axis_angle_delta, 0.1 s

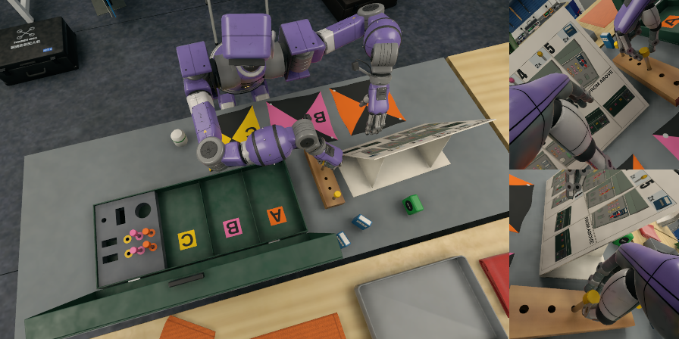R 490 179 99, 0 0 -100, 46 89 0, 15, tips 15 30 124, 24 60 126, 6 60 125, -10 41 61. L 380 359 152, 0 0 -100, -98 17 0, 96, tips 15 12 123, 21 -106 124, 4 -106 125, -13 -107 122. Base. Camera 815 -153 1022, -37 8 -93, 26 97 -2

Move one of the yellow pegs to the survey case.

right position: 0.1 -0.3 3.2; rotation: -0.10 -0.08 -0.99 0.3; gripper: 0.0; thumb: 0.2 1.3 -0.3; index: -0.2 -0.8 -0.2; middle: 0.0 -0.5 -0.2; ring: 0.0 0.1 -0.3
left position: 0.0 0.0 0.0
base: 0.0 0.0 0.0
